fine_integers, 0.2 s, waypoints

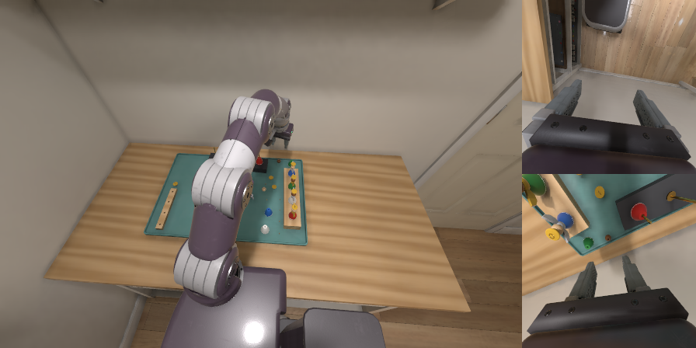R -89 -742 954, -8 -26 -96, 96 -29 1, 47. L 403 88 1075, 0 0 -100, 0 100 0, 94. Base. Head -86 52. Camera -55 -78 1588, 4 -61 -79, -100 -7 0
-8855,-74163,95371,23753,17576,-3268,4729,40314,8762,107482,-1,-31404,-13,9400,0,0,0,-14993,9093

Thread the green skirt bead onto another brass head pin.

-12023,-74720,94522,24563,16837,-3237,4500,40323,8750,107476,0,-31396,-25,9400,1,8,1,-14970,9087
